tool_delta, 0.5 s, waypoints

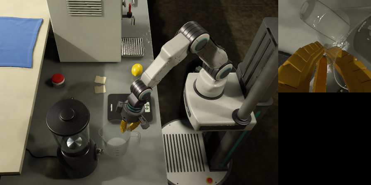R 3 1100 636, -22 97 -14, -60 -24 -76, 5. Camera 1223, 4 80 60, 100 -6 0

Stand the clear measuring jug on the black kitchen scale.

R484472454501498506495
